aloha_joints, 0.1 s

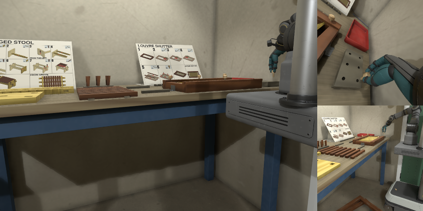R joints 98 43 74 105 -64 33 28, 460 -293 882, 1 -1 -100, 91 -42 1, 12, tips 13 29 105, 18 54 106, 3 53 106. Torso joints 455. Base. Camera -389 582 893, 94 -29 -17, -30 -95 -2
[1.712, 0.753, 1.299, 1.834, -1.112, 0.582, 0.495, 0.14, 0.013, 0.029, 0.105, 0.018, 0.054, 0.106, 0.003, 0.053, 0.106, 0.455, 0.000, 0.000, 0.000]

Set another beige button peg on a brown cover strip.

[1.762, 0.709, 1.387, 1.892, -1.091, 0.607, 0.526, 0.00, 0.013, 0.035, 0.104, 0.018, 0.052, 0.106, 0.003, 0.051, 0.106, 0.455, 0.000, 0.000, 0.001]
